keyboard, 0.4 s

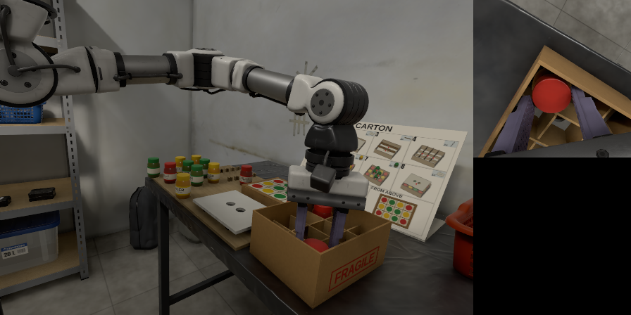R 144 215 353, 0 100 0, -98 0 20, 43. Base. Camera 302, 1 22 98, 100 -6 0

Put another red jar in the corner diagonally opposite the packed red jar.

> d1 r14 w2 x1
